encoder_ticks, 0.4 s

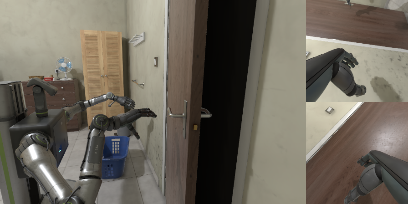R joints 45 63 134 47 -70 40, 623 -298 897, 72 20 -66, 61 26 75, 114, tips 18 -13 147, 25 124 148, 5 125 149, -15 125 145, -33 123 122. L joints 19 85 98 115 -40 -75, 667 543 786, 78 5 -62, -31 90 -32, 76, tips 17 -9 148, 25 -103 149, 5 -102 149, -15 -103 145, -32 -105 130. Torso joints 294. Camera 442 -1113 1209, 26 94 -21, 96 -27 0
2561,2768,3577,2588,1249,2498,114,18,-13,147,25,124,148,5,125,149,-15,125,145,-33,123,122,2269,3015,3161,3357,1588,1195,76,17,-9,148,25,-103,149,5,-102,149,-15,-103,145,-32,-105,130,294

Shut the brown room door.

2346,2799,3582,2357,1381,2603,114,18,-13,147,25,124,148,5,125,149,-15,125,145,-33,123,122,2426,2966,3126,3346,1568,1240,76,18,-9,148,25,-103,149,5,-102,149,-14,-104,145,-33,-106,130,294
